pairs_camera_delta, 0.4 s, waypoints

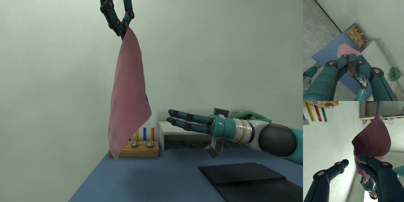R 68 44 304, -94 -20 29, -29 0 -96, 22, tips 0 -20 146, 12 19 147, -12 19 147. L -86 -205 285, 2 92 38, 65 -30 70, 0, tips 0 2 145, 12 -2 147, -12 -5 148. Base. Head 0 0. Camera 1107, 0 -100 0

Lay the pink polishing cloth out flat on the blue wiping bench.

R: position x=-81 y=-20 z=+23 rotation rx=+0.1 ry=-5.3 rz=+0.2 grip=-1 thumb thumb_x=+0 thumb_y=+1 thumb_z=+0 index index_x=+0 index_y=+0 index_z=+0 middle middle_x=+0 middle_y=+0 middle_z=+0 | L: position x=+0 y=+0 z=+0 grip=+1 thumb thumb_x=+0 thumb_y=-15 thumb_z=-9 index index_x=+0 index_y=+13 index_z=-7 middle middle_x=+0 middle_y=+13 middle_z=-7
